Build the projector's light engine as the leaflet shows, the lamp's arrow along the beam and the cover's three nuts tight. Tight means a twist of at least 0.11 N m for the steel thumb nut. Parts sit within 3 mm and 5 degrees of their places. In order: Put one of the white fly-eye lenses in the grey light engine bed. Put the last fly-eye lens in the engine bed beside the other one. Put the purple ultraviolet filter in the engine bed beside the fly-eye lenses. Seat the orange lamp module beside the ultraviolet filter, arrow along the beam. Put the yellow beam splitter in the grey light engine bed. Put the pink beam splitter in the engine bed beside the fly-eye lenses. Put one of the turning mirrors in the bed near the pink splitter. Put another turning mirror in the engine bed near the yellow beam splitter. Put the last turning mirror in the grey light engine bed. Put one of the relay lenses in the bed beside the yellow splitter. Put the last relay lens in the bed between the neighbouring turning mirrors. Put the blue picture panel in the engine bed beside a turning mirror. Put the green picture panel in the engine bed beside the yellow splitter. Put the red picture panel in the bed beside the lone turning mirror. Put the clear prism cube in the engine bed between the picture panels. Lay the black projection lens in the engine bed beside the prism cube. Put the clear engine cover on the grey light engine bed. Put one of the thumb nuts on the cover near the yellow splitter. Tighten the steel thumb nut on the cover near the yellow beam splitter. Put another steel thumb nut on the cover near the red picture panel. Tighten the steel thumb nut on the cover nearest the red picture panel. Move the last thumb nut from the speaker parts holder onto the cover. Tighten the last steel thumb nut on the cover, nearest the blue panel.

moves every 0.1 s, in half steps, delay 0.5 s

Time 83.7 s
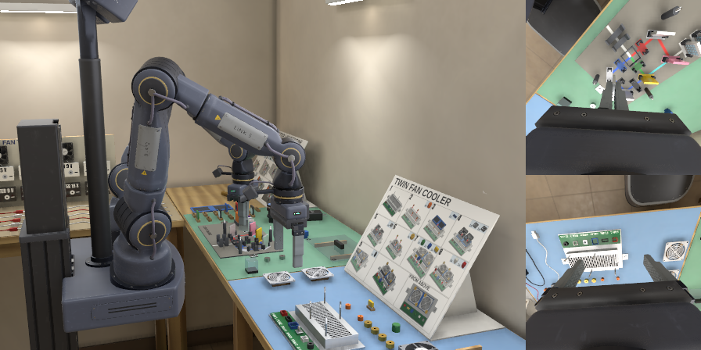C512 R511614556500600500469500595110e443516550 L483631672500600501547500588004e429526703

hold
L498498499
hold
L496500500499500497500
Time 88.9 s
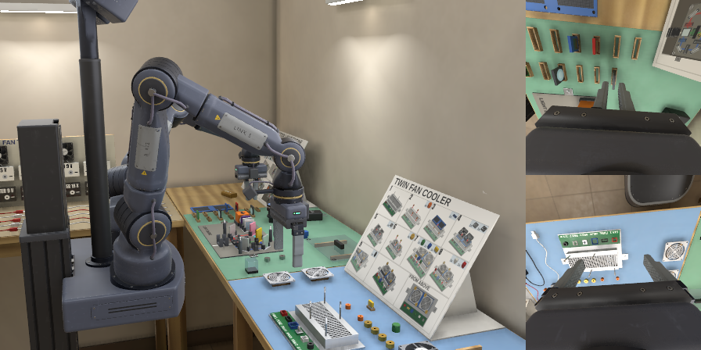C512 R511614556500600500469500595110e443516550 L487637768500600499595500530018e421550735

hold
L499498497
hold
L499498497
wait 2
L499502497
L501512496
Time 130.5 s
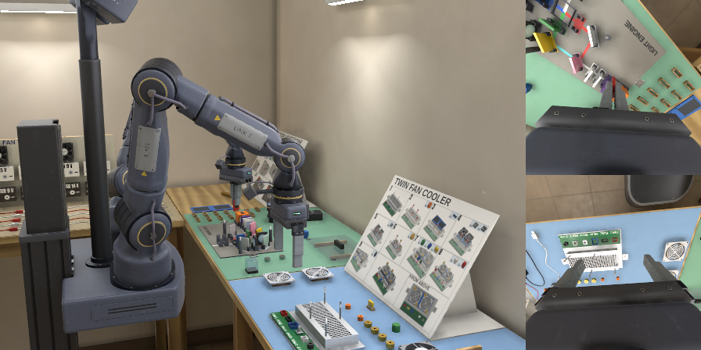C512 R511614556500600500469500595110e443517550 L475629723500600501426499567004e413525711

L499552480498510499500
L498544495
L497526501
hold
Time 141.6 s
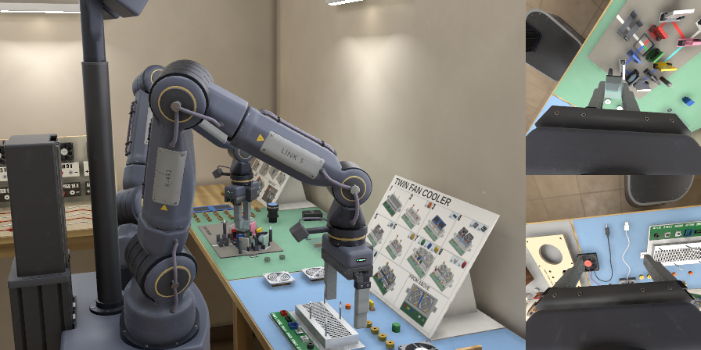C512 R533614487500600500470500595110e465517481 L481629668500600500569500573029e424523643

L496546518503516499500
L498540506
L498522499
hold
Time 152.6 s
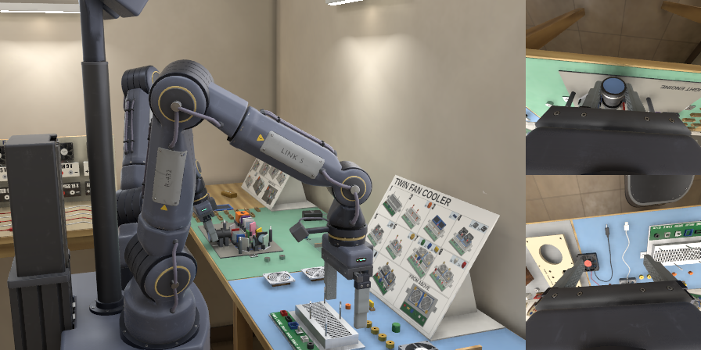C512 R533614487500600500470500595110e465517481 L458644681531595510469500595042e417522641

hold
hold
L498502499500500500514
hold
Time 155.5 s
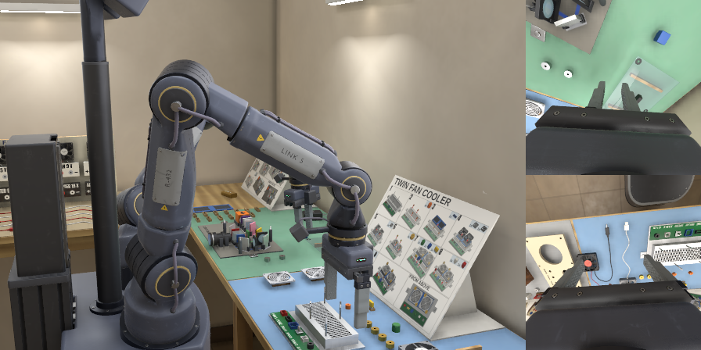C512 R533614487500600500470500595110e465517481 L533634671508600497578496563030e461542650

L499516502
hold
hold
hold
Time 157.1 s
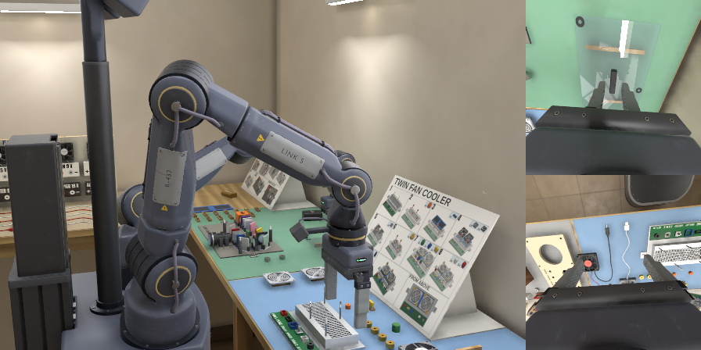C512 R533614487500600500470500595110e465517481 L556640669500600500595500531030e482564646

hold
hold
hold
hold
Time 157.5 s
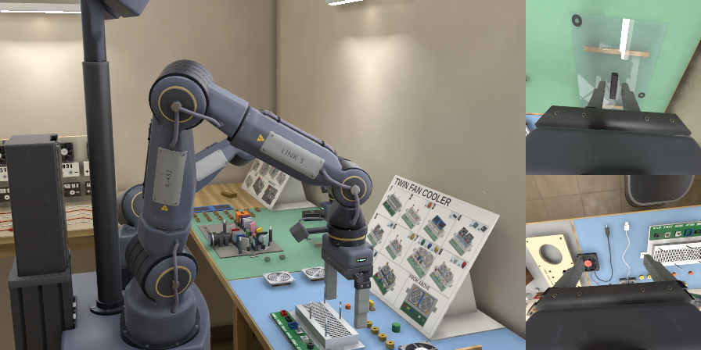C512 R533614487500600500470500595110e465517481 L555646669500600500595500530030e483566647

hold
L498496499
L498484499
L498464499
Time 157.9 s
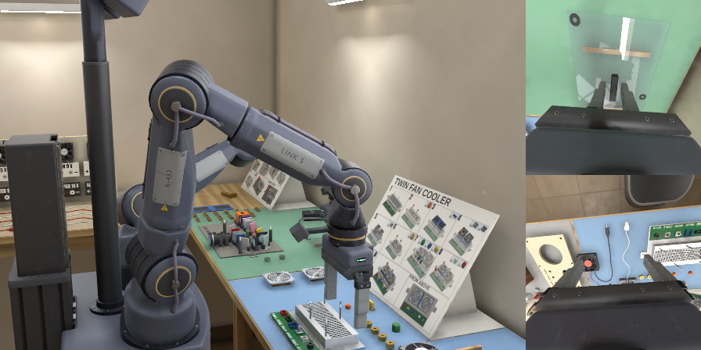C512 R533614487500600500470500595110e465517481 L555646669500600500595500530013e483566647

L498436499
L491416501
L460422511
L423446523
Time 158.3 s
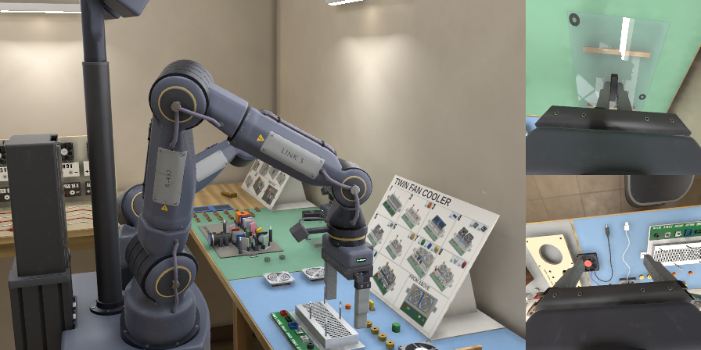C512 R533614487500600500470500595110e465517481 L555646669500600500595500530011e483566647

L394470533
L381486535
L373498536
L375498537
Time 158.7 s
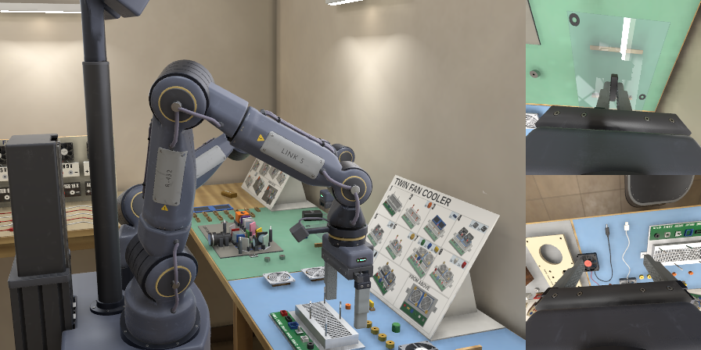C512 R533614487500600500470500595110e465517481 L554633669500600500595499530011e481561646

L378498536
L375498537
L376498535
L381498535
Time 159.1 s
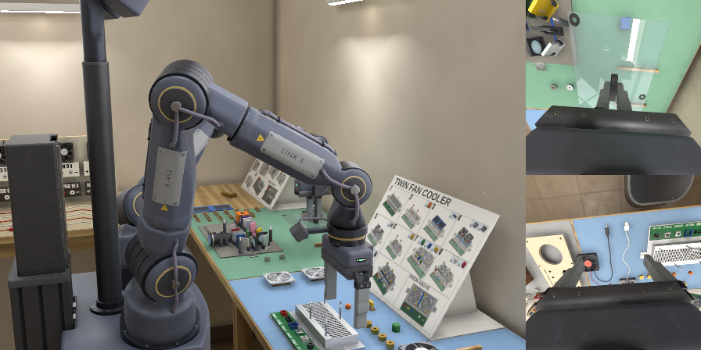C512 R533614487500600500470500595110e465517481 L533628676501600500595499530011e465546650

L395506529
L416516524
L448526515
L476528506
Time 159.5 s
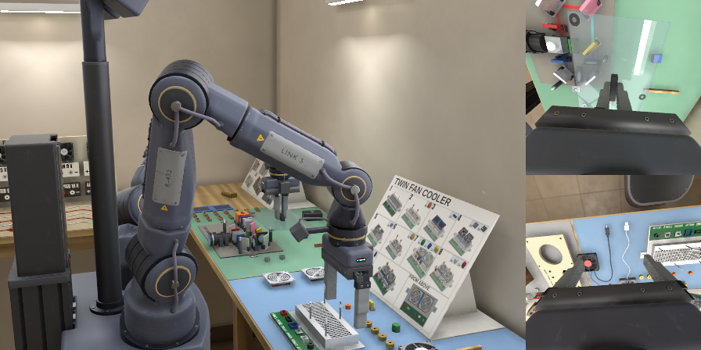C512 R533614487500600500470500595110e465517481 L508628684500600500595499530011e447536653

L494520500
hold
hold
hold
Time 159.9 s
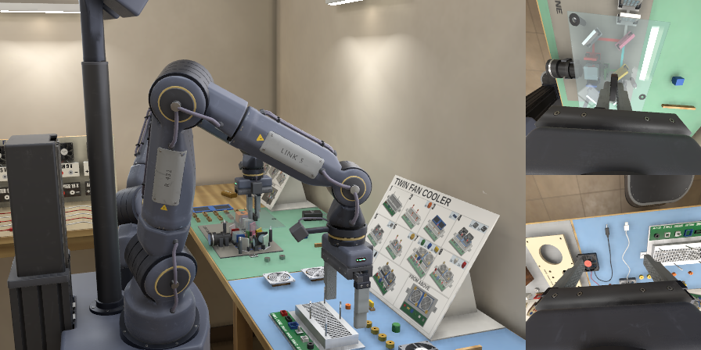C512 R533614487500600500470500595110e465517481 L489631690500600500595500530011e434531652

hold
hold
L501500498
L501502498
L499504497
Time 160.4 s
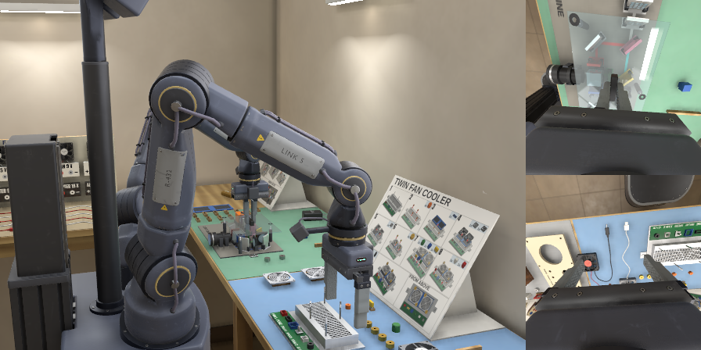C512 R533614487500600500470500595110e465517481 L487634691500600500595500530011e434532653

L498506499
L498508499
L498508499
L498508499
L498508499
L498506499
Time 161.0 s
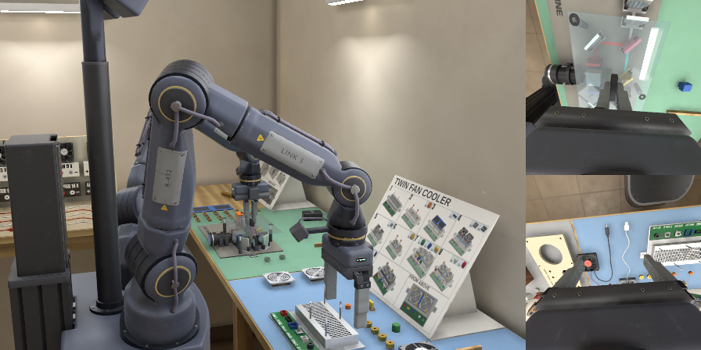C512 R533614487500600500470500595110e465517481 L487635690500600500595500530011e434532653

L499506497
hold
hold
L498498499
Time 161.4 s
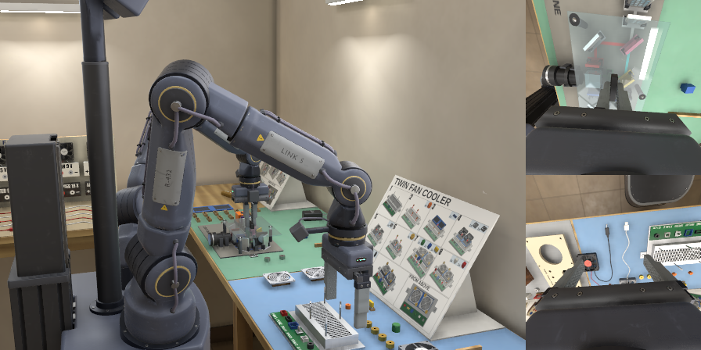C512 R533614487500600500470500595110e465517481 L487637690500600500595500530011e435533654

hold
hold
hold
L498498499500500500514
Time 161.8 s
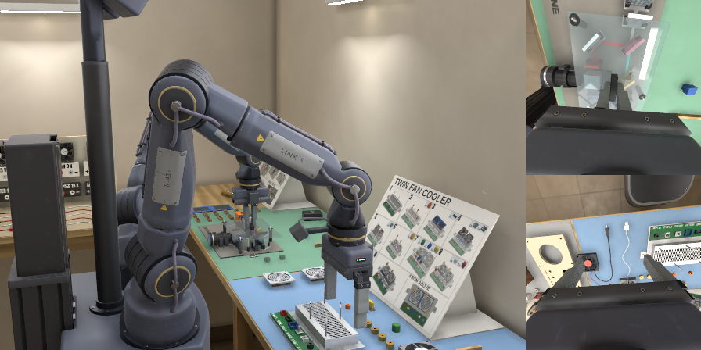C512 R533614487500600500470500595110e465517481 L487638690500600500595500530011e435533654

L500498500500500500513
hold
hold
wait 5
L500488496500498500500
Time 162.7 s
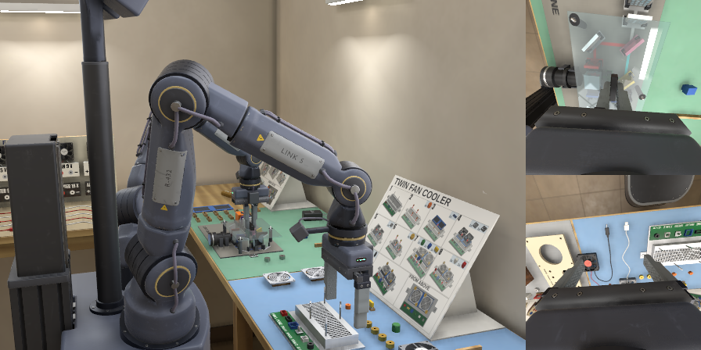C512 R533614487500600500470500595110e465517481 L487638691500600500595500530011e435533654

L500474494498494499500
L509468482498476499500
L521472467500450500500
L528484453500434500500
L528492453500430500508
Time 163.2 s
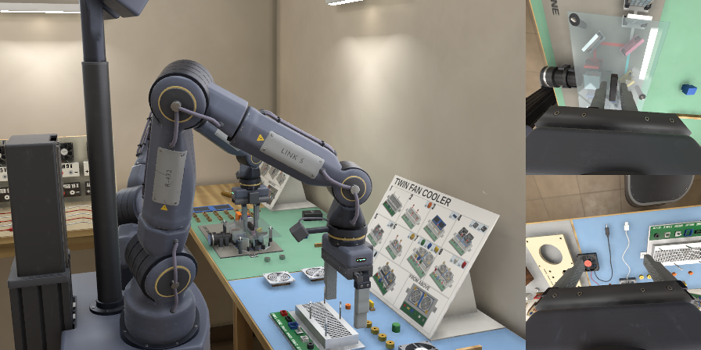C512 R533614487500600500470500595110e465517481 L487638691500600500595500530024e435533654

L528498453499430502500
L528498453499428502500
L529500451500428500500
L529498451500428500500
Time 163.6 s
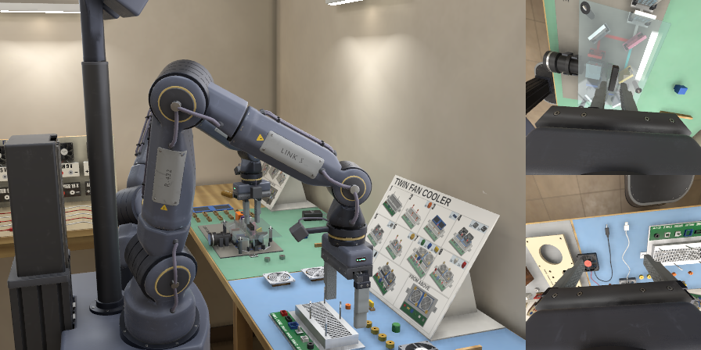C512 R533614487500600500470500595110e465517481 L490633687500600500588500547024e435531651

L528498453500428500500
L529498451500428500500
L528500453500430500500
L528498453500428500500
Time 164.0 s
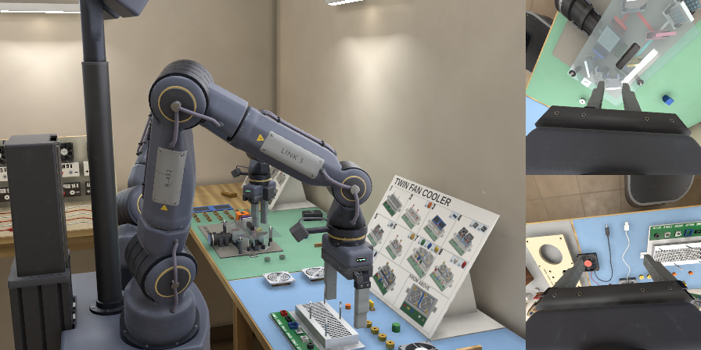C512 R533614487500600500470500595110e465517481 L496632676500600500550500587032e440528646

L528498453500428500500
L528498453500428500500
L527504457500434500500
L525510460500440500500
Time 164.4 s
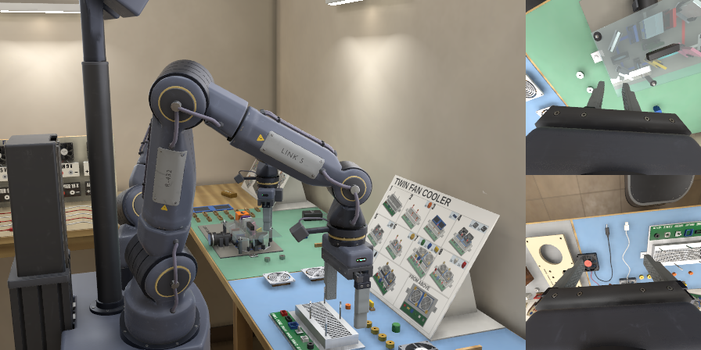C512 R533614487500600500470500595110e465517481 L502632666500600500501500600032e445527641

L516532474500460500500
L507552488501480498500
L500558496
L496550499498498499500
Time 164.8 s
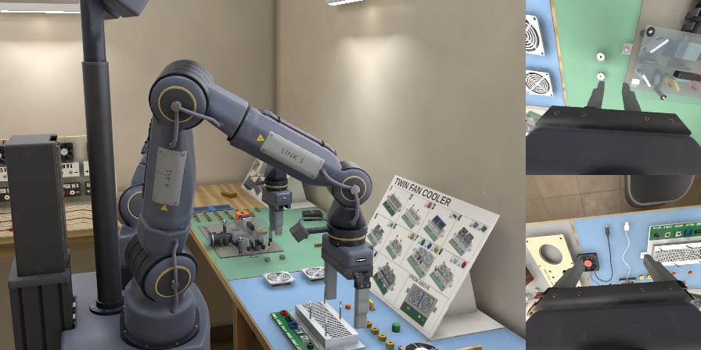C512 R533614487500600500470500595110e465517481 L508632658500600500458500591032e448526637

L498528499
hold
hold
L497508501503500499500
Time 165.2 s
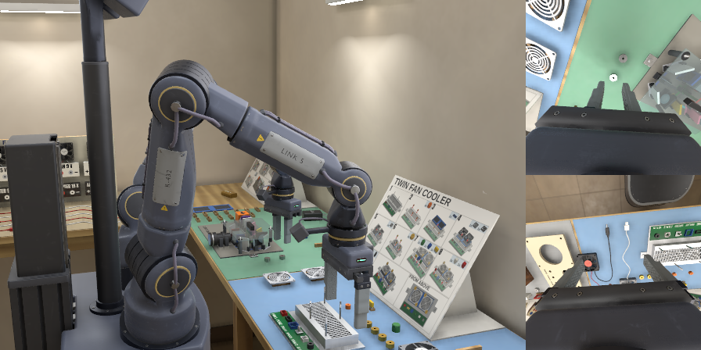C512 R533614487500600500470500595110e465517481 L512638652500600500433500574032e455528635

L497518503
L497524501
L497522501
L497514501
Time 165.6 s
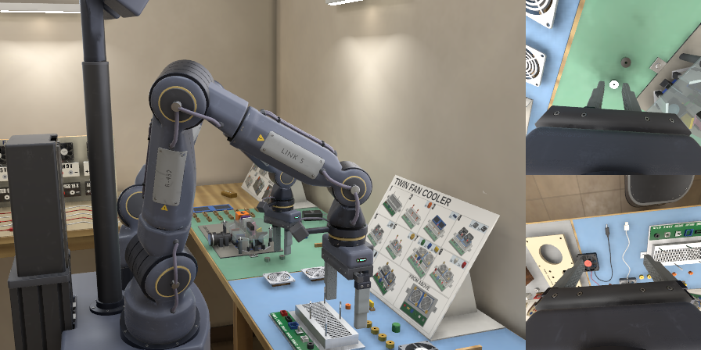C512 R533614487500600500470500595110e465517481 L511645652500600499432500573032e459531636

L498506499500502500468
L498500499
L498498499500500500500
hold
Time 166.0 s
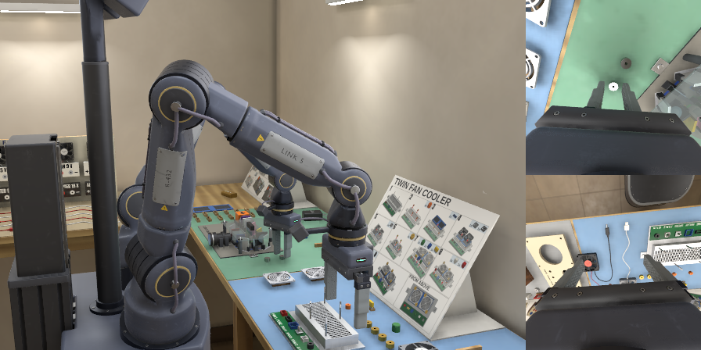C512 R533614487500600500470500595110e465517481 L511649652500600500432500573032e461533636

hold
hold
hold
hold
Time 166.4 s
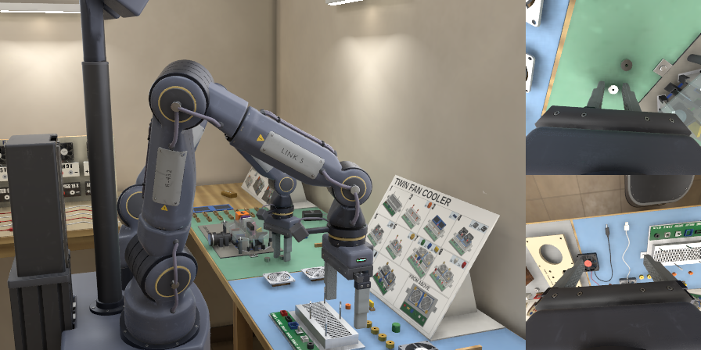C512 R533614487500600500470500595110e465517481 L511651652500600500433500574032e461533637

L500496500
L500482500
L498460499
L498430499
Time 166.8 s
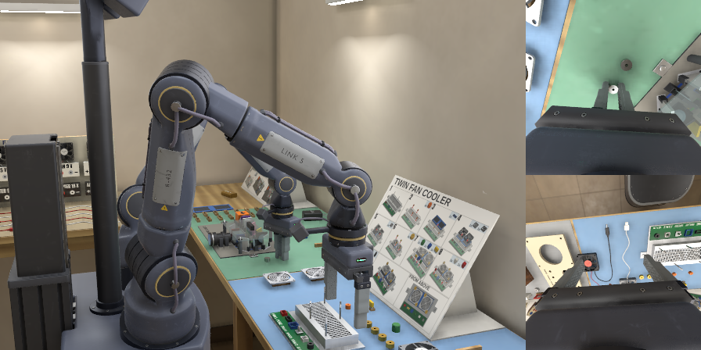C512 R533614487500600500470500595110e465517481 L511650652500600500432500574016e461533637

L497408503500498500500
L494400515500488500500
L490412533500472500500
L485446556500452500500
L483478575500436500500
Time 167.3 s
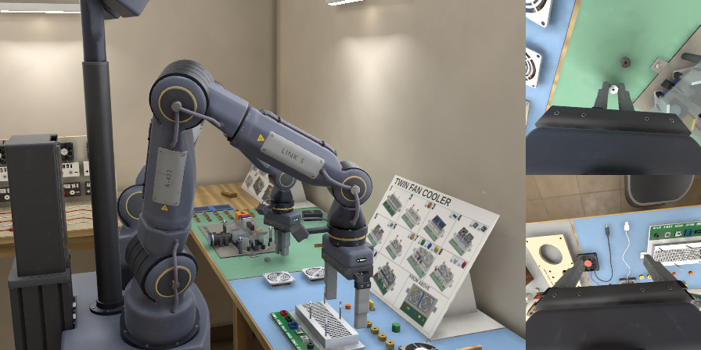C512 R533614487500600500470500595110e465517481 L511645652500600500432500574016e459531636

L479498584500428500500
L478500588500424500500
L478500583500426500500
L479500586500426500500
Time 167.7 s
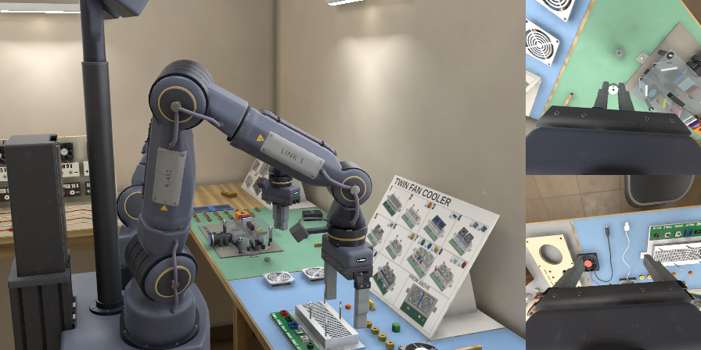C512 R533614487500600500470500595110e465517481 L510626659500600500420500560016e449525634

L480506578501434498500
L485514565501446498500
L489526541502464501500
L494532523502480501500
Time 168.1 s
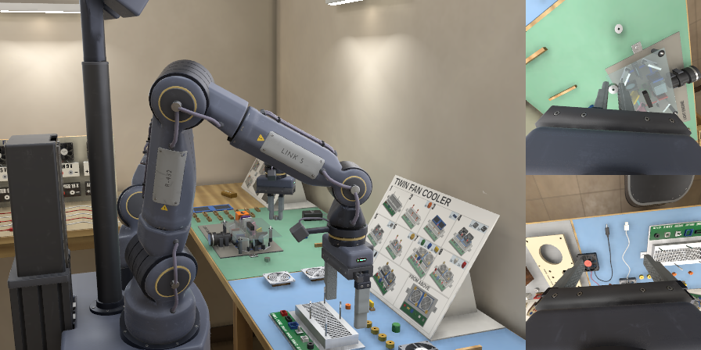C512 R533614487500600500470500595110e465517481 L506626676500600500401500512016e451527637

L498522506
L497508501
hold
hold
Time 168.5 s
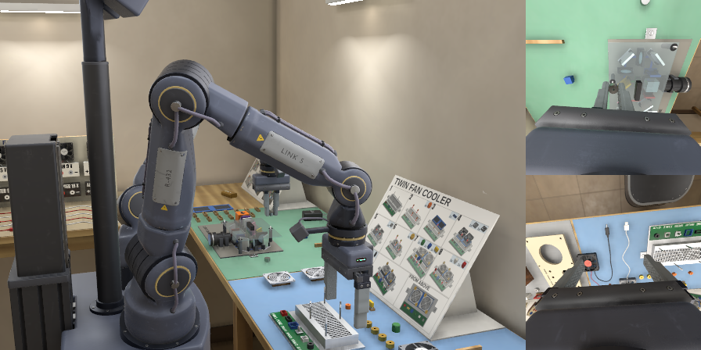C512 R533614487500600500470500595110e465517481 L504628689500600500403500474016e454530640

L499498497
L500500496498500499500
L500502496
L499506497
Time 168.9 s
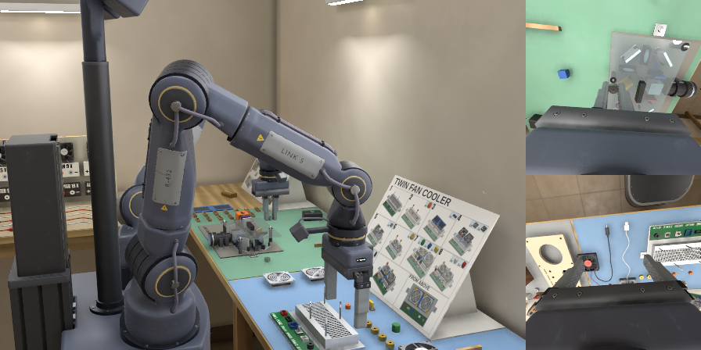C512 R533614487500600500470500595110e465517481 L503632690500600501405500470016e457533642

L499508497
L499510497
L498510499
L498510499
L498510499
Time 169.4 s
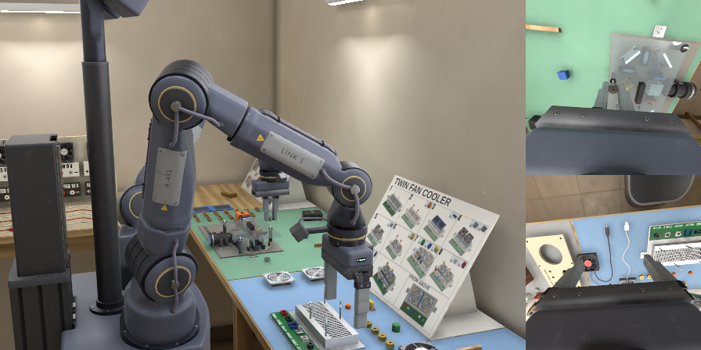C512 R533614487500600500470500595110e465517481 L503632690500600500405500470016e457533642

L500510500
L500510500
L498510499
L499510497
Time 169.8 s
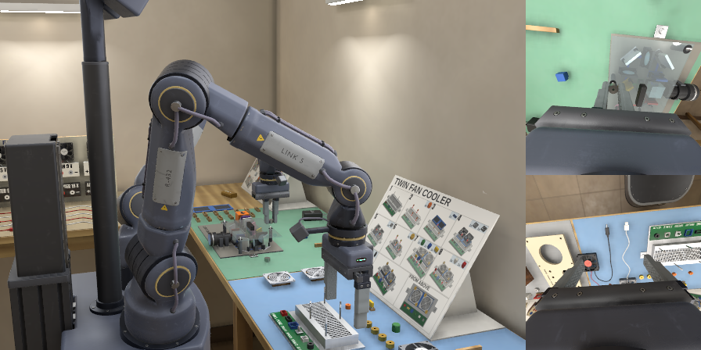C512 R533614487500600500470500595110e465517481 L503635690500600500405500470016e457534642

hold
L498498499
hold
hold
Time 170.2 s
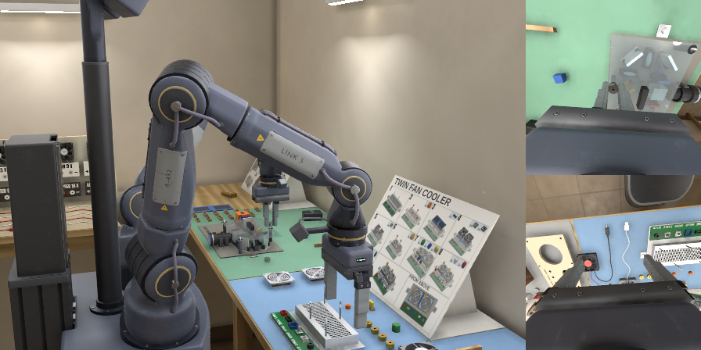C512 R533614487500600500470500595110e465517481 L504637690500600500405500470016e458535643

hold
hold
hold
L499498497500522500500
L499498497500550500500
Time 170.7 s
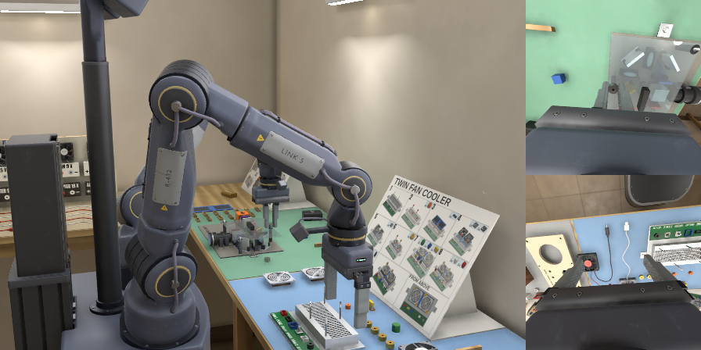C512 R533614487500600500470500595110e465517481 L503638690500600500405500470016e459535643

L499498497500582500500
L499498497500604500500
L499498497500614500500
L499498497500620500500
L499498497500618500500
L501498498500620500500
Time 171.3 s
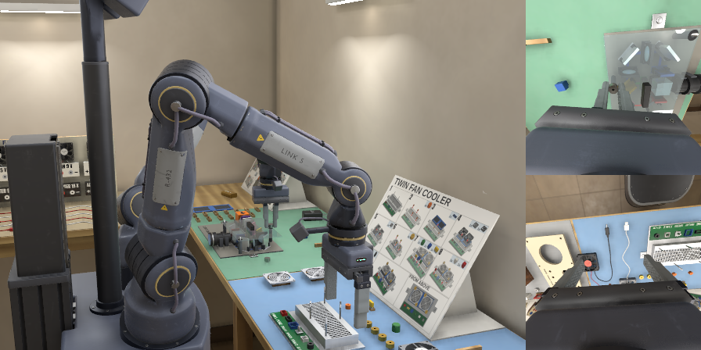C512 R533614487500600500470500595110e465517481 L503638690500600500400500492016e458535644

L501498498500618500500
L501498498500620500500
L501498496500618500500
L501498496500618500500
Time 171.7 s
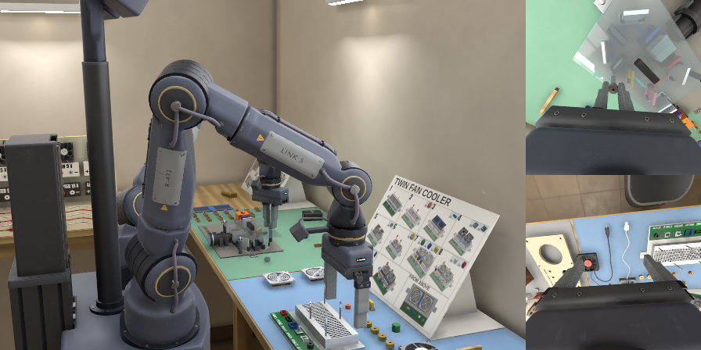C512 R533614487500600500470500595110e465517481 L503638690500600500426500568016e453535648

L501498496498618499500
L501498496498620499500
L500498496499616497500
L499498497501616498500
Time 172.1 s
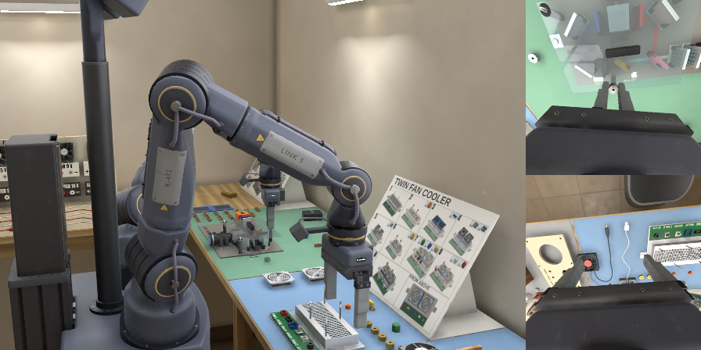C512 R533614487500600500470500595110e465517481 L503638690500600500511500599016e449537653

L499498497500616500500
L499498497500616500500
L499498497498620499500
L499498497498616499514
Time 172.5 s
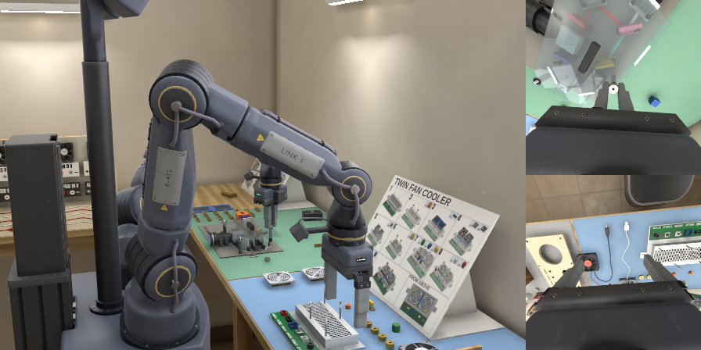C512 R533614487500600500470500595110e465517481 L503638690499600500575501567016e446538656

L499498497501596498511
L499498497501568498500
L499498497500516500500
L498500499500466500500
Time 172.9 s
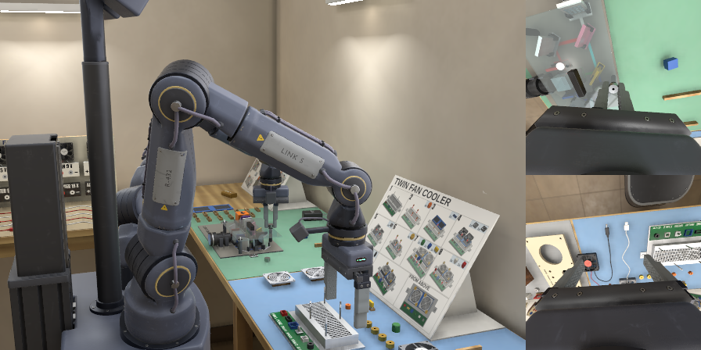C512 R533614487500600500470500595110e465517481 L503638690500600500600500491016e443540659

L500500500500422500500
L497500501500394500500
L498498499500382500500
L498498499500386500500
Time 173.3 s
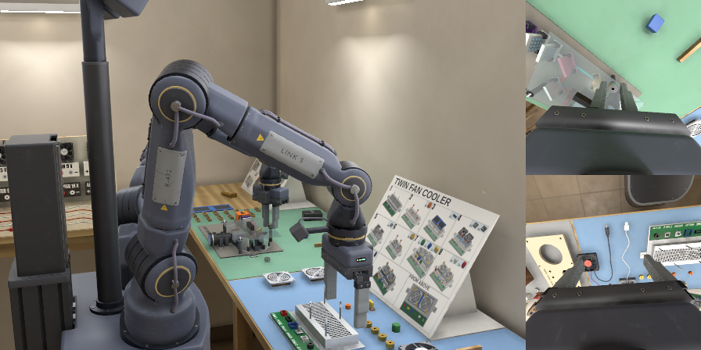C512 R533614487500600500470500595110e465517481 L503638690500600500579500438030e440542662

L498498499500384500500
L498498499500380500500
L499498497500382500500
L499498497500380500500
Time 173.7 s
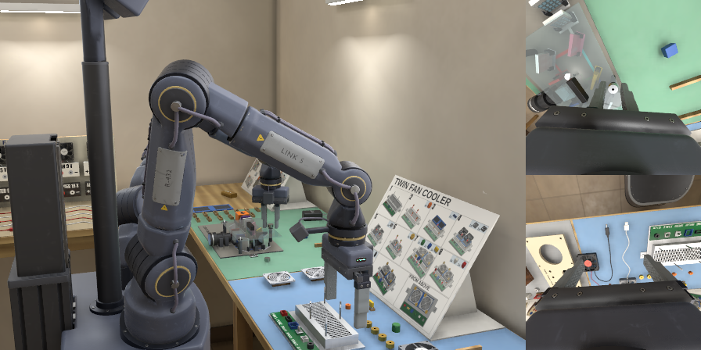C512 R533614487500600500470500595110e465517481 L503638690500600500599500489027e442541660

L498498499500382500500
L498498499500382500500
L498498499500380500500
L498498499500380500500
